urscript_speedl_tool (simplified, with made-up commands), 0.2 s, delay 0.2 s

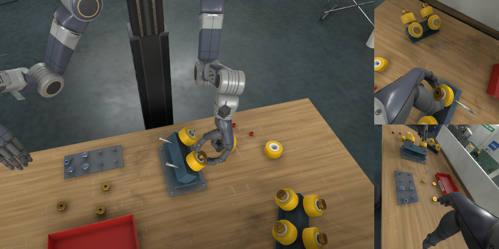R -515 717 506, 0 100 0, 86 0 -51, 96, tips 15 -12 123, 21 106 124, 4 106 125, -13 107 122, -28 104 102. L 51 742 513, -69 70 -18, -70 -58 41, 37, tips 15 -21 124, 23 -73 125, 6 -73 125, -10 -40 66, -21 -39 59. Base. Camera 870, 0 76 65, 100 0 0

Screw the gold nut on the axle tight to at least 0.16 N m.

right: speedl(in_tool([0.000, 0.000, 0.000, 0.00, 0.00, 0.00]), a=5)
right: rq_move(0)
right: set_thumb([0.000, 0.000, 0.000])
right: set_index([0.000, 0.000, 0.000])
right: set_middle([0.000, 0.000, 0.000])
right: set_ring([0.000, 0.000, 0.000])
right: set_little([0.000, 0.000, 0.000])
left: speedl(in_tool([0.000, 0.000, 0.000, 0.00, 0.00, 0.00]), a=5)
left: rq_move(197)
left: set_thumb([0.001, -0.017, 0.000])
left: set_index([0.000, 0.015, 0.000])
left: set_middle([0.000, 0.023, 0.000])
left: set_ring([0.000, 0.000, 0.000])
left: set_little([0.000, 0.000, 0.000])
set_base([0.000, 0.000, 0.00])
